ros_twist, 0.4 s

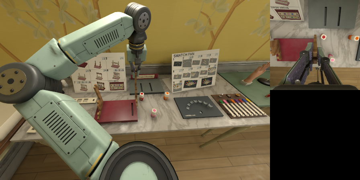R 647 40 259, 14 3 -99, 15 -99 -1, 9. Base. Camera 236 7 549, 70 6 -71, 9 -100 0

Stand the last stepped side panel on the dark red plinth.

twist: {linear: {x: -0.077, y: 0.047, z: -0.088}, angular: {x: 0.00, y: 0.00, z: 0.00}}
gripper: {position: 0.000}
cmd_vel: {linear: {x: 0.000, y: 0.000}, angular: {z: 0.000}}
